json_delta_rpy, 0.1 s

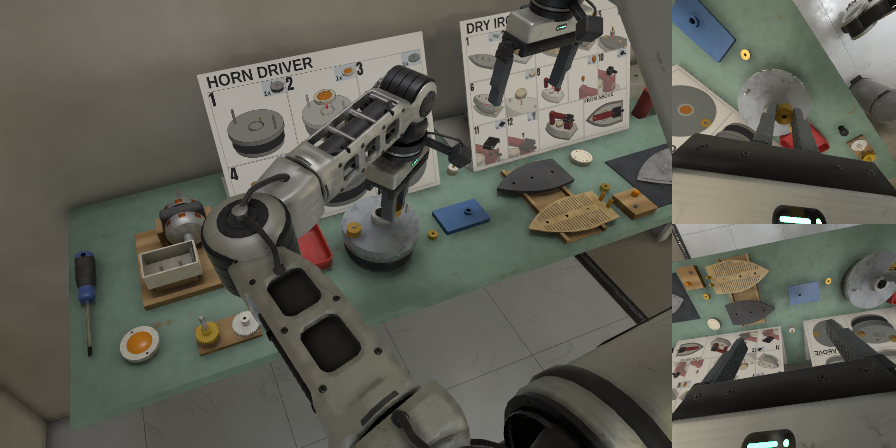R 506 -229 270, 0 0 -100, 0 100 0, 110. L 480 14 131, 1 -1 -100, -51 86 -1, 22. Base. Camera 37 322 677, 61 -28 -74, -43 -90 -1

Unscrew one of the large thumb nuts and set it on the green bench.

{"left": {"position": {"x": -8.6, "y": 12.8, "z": 0.5}, "rotation": {"roll": 0.0, "pitch": -0.1, "yaw": -11.0}, "grip": 0.11}}
